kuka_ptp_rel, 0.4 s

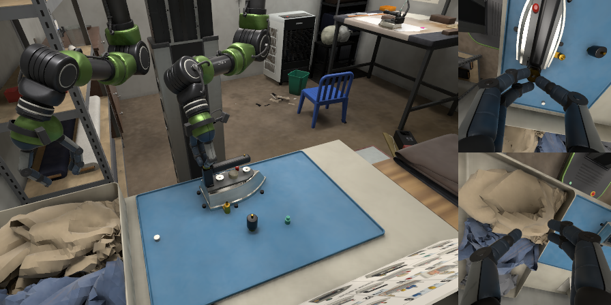R joints 27 -10 121 -23 -78 -145, 381 -423 1023, 0 0 -100, -44 90 0, 41, tips 0 -30 145, 12 29 147, -12 29 146. L joints -54 2 96 -36 -80 -115, 382 -84 948, 0 0 -100, 98 18 0, 4, tips 0 10 142, 12 -15 145, -12 -7 143. Torso joints 793. Base. Camera 975 -220 1419, -76 26 -59, 36 93 -4

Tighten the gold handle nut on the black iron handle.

R: PTP_REL {A1 0.06, A2 -0.07, A3 0.09, A4 0.05, A5 0.03, A6 -0.05}
R: GRIP(41.4)
L: PTP_REL {A1 -0.07, A2 -0.04, A3 0.07, A4 -0.04, A5 -0.05, A6 0.05}
L: GRIP(27.0)
L: SET_thumb({thumb_x 0.0, thumb_y 11.7, thumb_z 3.6})
L: SET_index({index_x 0.0, index_y -9.5, index_z 3.0})
L: SET_middle({middle_x 0.0, middle_y -9.7, middle_z 2.6})
